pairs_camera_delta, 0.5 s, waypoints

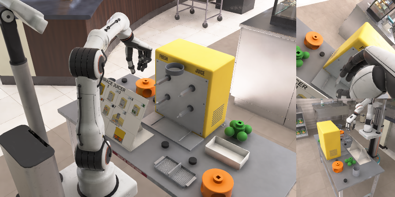R -58 -155 1550, 1 89 45, 67 -34 66, 32, tips 21 40 177, 33 93 178, 9 93 178, -14 57 94, -30 56 85. Base. Camera 1135, -1 -83 -56

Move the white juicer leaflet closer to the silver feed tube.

position x=-92 y=+53 z=+97 rotation rx=+5.2 ry=+1.3 rz=+2.1 thumb thumb_x=+0 thumb_y=+0 thumb_z=+0 index index_x=+0 index_y=+0 index_z=+0 ring ring_x=+0 ring_y=+0 ring_z=+0 little little_x=+0 little_y=+0 little_z=+0 | base forward=+0 left=+0 turn_left=+0.0
